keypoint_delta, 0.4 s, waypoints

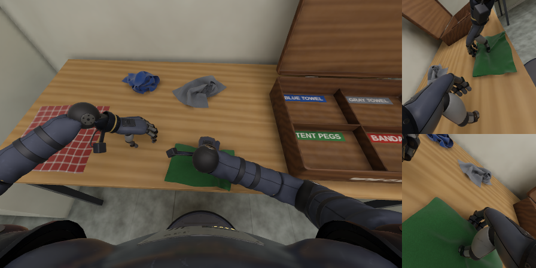R 10 606 279, -1 100 -2, 13 2 99, 52, tips 15 13 125, 21 82 125, 4 79 125, -13 76 122, -28 71 109. L -216 549 306, 0 100 0, -92 0 -38, 51, tips 15 -14 124, 21 -80 125, 4 -80 125, -12 -80 122, -28 -82 109. Base. Head 0 58. Camera 621, 0 85 53, 100 0 0

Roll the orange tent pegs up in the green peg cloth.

R500502500501500502500501493t500501500m500494500r500491499l500492500 L500500500504500502496500499t500500500i500500500m500500500r500500500l500500500 B500500500 E500500
